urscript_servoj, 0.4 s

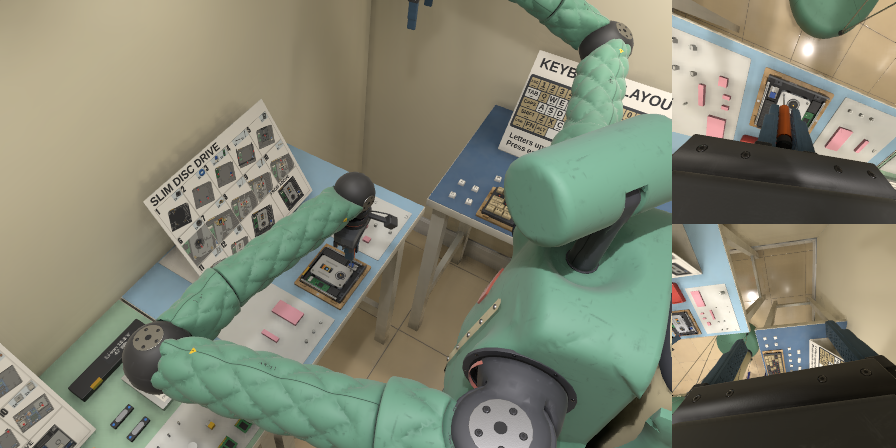R joints -27 87 54 105 94 -116 14, 543 -718 1225, 0 0 -100, 0 -100 0, 110. L joints 80 10 -94 119 -102 90 110, 477 -187 904, 0 0 -100, -2 100 0, 16. Torso joints 677. Camera 174 535 1978, 27 -57 -78, -90 -44 0
servoj([-0.4745, 1.5198, 0.9357, 1.8338, 1.6443, -2.0223, 0.2455]) # right
rq_move(0) # right
servoj([1.3894, 0.1784, -1.6455, 2.0786, -1.7845, 1.5650, 1.9266]) # left
rq_move(218) # left
set_torso([0.677])

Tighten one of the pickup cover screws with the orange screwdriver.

servoj([1.3880, 0.1791, -1.6471, 2.0757, -1.7861, 1.5634, 1.9219]) # left
rq_move(234) # left
